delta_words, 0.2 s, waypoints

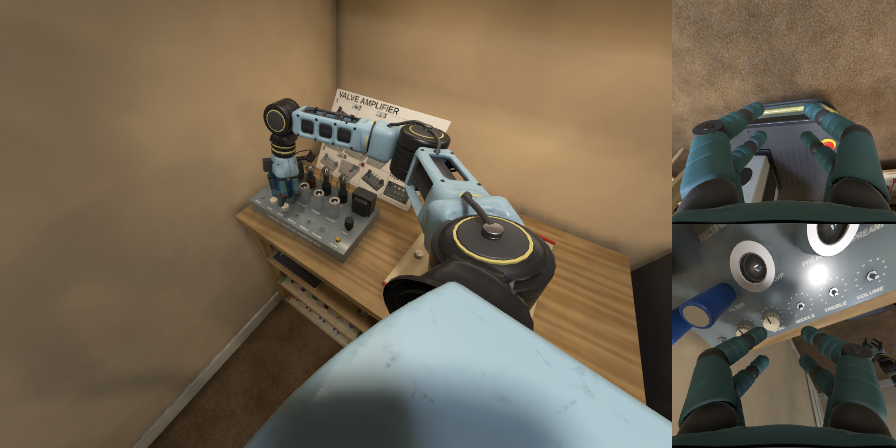R -151 450 482, -15 98 -12, 52 -2 -85, 34, tips 18 -25 131, 19 25 131, -19 25 131, -19 -26 131. L -214 981 -310, 7 99 -7, -60 10 79, 40, tips 19 28 131, 19 -28 131, -19 -28 131, -19 27 131. Base. Head -47 50. Camera 1398, 0 77 64, 100 0 0

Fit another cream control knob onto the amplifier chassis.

R right 65 up 26 near 10 cw 16 tipright 4t500500500i500499500m500500500r500500500 L right 0 close 1t500500500i500500500m500499500r500501500 B500500500
